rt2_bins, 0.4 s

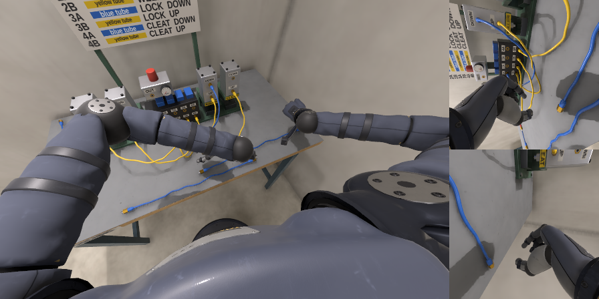R 487 -484 98, 21 -73 -65, 96 28 0, 15, tips 15 26 124, 15 68 125, 6 43 74, -10 41 66, -21 39 59. L 419 -11 96, 3 68 -73, -100 5 1, 15, tips 15 -26 125, 15 -68 125, 7 -44 74, -10 -40 66, -21 -39 60. Base. Camera 115 -21 602, 50 -16 -85, -30 -95 0

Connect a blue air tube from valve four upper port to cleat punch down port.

0 115 100 109 127 128 98 216 128 128 128 128 128 128 128 128 128 128 128 128 128 128 128 111 119 112 132 126 157 215 128 128 128 128 128 128 128 128 128 128 128 128 128 128 128 128 128 128
